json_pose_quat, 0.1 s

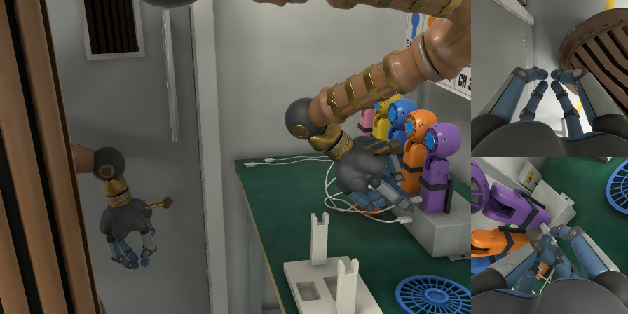R 614 -199 897, 61 -42 -67, -55 38 -74, 0, tips 0 35 115, 15 -1 180, 0 -7 139, -6 -1 177. L 205 280 671, 16 0 -99, 34 -94 6, 16, tips 0 18 179, 18 0 178, 0 -18 179, -17 0 178. Base. Camera -193 -755 1386, 52 76 -38, 81 -58 -4
{"right": {"position": [0.614, -0.199, 0.897], "rotation": [0.191, -0.427, 0.808, -0.359], "gripper": 0.000, "thumb": [0.000, 0.035, 0.115], "index": [0.015, -0.001, 0.180], "middle": [0.000, -0.007, 0.139], "ring": [-0.006, -0.001, 0.177]}, "left": {"position": [0.205, 0.280, 0.671], "rotation": [0.015, 0.982, 0.173, 0.077], "gripper": 0.016, "thumb": [0.000, 0.018, 0.179], "index": [0.018, 0.000, 0.178], "middle": [0.000, -0.018, 0.179], "ring": [-0.017, 0.000, 0.178]}, "base": [0.000, 0.000, 0.000]}

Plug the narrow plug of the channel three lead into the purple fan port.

{"right": {"position": [0.615, -0.199, 0.897], "thumb": [0.000, 0.034, 0.120], "index": [0.005, 0.000, 0.175], "middle": [0.000, -0.013, 0.130], "ring": [-0.004, -0.002, 0.175]}, "left": {"thumb": [0.000, 0.017, 0.178], "index": [0.018, 0.000, 0.179], "ring": [-0.018, 0.000, 0.178]}}
